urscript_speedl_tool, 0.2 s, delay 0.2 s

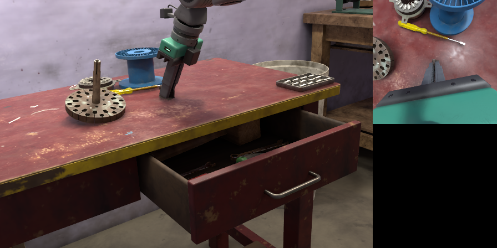R -64 272 987, -34 91 24, 56 0 83, 6. Camera 1049, -2 34 94, 100 6 0

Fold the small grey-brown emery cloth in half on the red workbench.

speedl(in_tool([-0.002, -0.002, 0.002, 0.00, 0.00, 0.00]), a=5)
rq_move(232)
